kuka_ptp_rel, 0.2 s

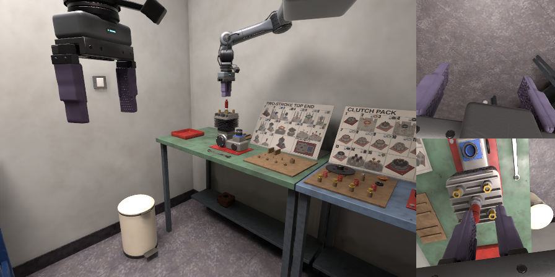R joints 41 79 -58 96 -75 -10 131, 379 -518 321, 0 0 -100, 46 89 0, 28. L joints 8 84 -22 117 -80 -11 118, 325 457 361, 0 0 -100, 0 -100 0, 94. Torso joints 697. Base. Camera 69 732 403, 31 -92 -25, -95 -32 -1

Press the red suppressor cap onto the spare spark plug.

R: PTP_REL {A1 0.29, A2 -0.91, A3 1.01, A4 8.20, A5 -3.05, A6 -1.92, A7 8.88}
R: GRIP(67.6)
L: PTP_REL {A1 0.05, A2 -0.12, A3 -0.01, A4 0.02, A5 -0.08, A6 -0.06, A7 0.05}
